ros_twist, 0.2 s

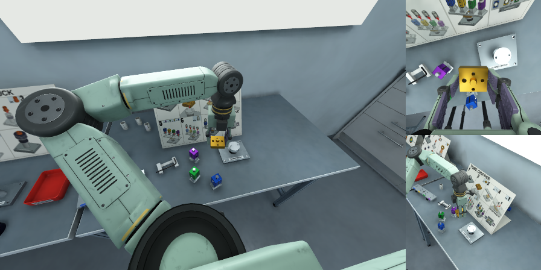R 556 -145 137, 0 1 -100, -22 -98 0, 55. Base. Head -12 48. Camera 233 -17 547, 65 -14 -74, -21 -98 0

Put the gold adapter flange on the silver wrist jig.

twist: {linear: {x: -0.022, y: -0.183, z: -0.029}, angular: {x: 0.02, y: -0.04, z: 0.55}}
gripper: {position: 0.044}
cmd_vel: {linear: {x: 0.000, y: 0.000}, angular: {z: 0.00}}
head: {pan: 0.00, tilt: 0.00}
